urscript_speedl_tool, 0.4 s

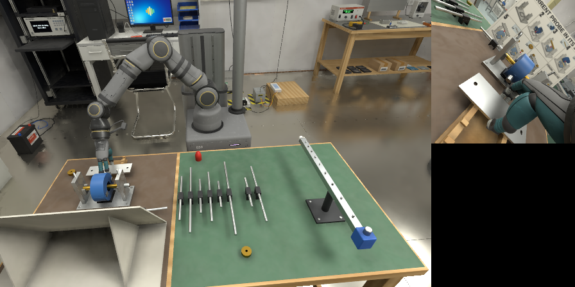R -411 608 669, 0 100 0, 8 0 -100, 45, tips 13 10 105, 18 67 105, 3 68 105. Base. Camera 637, -1 60 80, 100 2 0

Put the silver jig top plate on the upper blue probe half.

speedl(in_tool([0.014, 0.007, -0.144, 0.00, 0.00, 0.00]), a=5)
rq_move(161)
set_thumb([0.000, 0.000, 0.000])
set_index([0.000, 0.000, 0.000])
set_middle([0.000, 0.000, 0.000])
set_base([0.000, 0.000, 0.000])
